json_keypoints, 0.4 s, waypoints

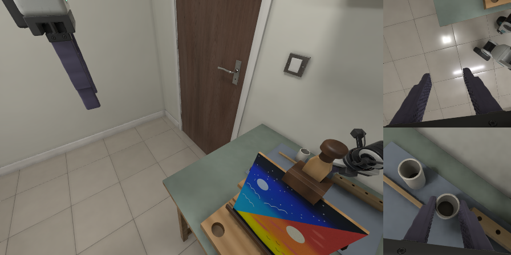R 670 -407 835, 50 -8 -86, -16 -99 0, 39. L 380 300 1221, 0 0 -100, -71 -70 0, 57. Base. Head 15 40. Camera 152 22 1378, 74 20 -64, 26 -97 0
{"right": {"points": [610.4, -397.6, 938.9, 675.1, -378.0, 835.4, 665.4, -436.1, 835.2]}, "left": {"points": [379.8, 300.2, 1341.4, 352.6, 272.8, 1221.4, 407.7, 327.0, 1221.4]}, "base": [0.0, 0.0, 0.000], "head": [0.262, 0.697]}

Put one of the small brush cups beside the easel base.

{"right": {"points": [610.5, -398.2, 984.7, 672.1, -397.3, 881.3, 668.9, -417.4, 881.2]}, "left": {"points": [379.9, 300.5, 1341.2, 352.7, 273.1, 1221.2, 407.8, 327.2, 1221.2]}, "head": [0.261, 0.697]}
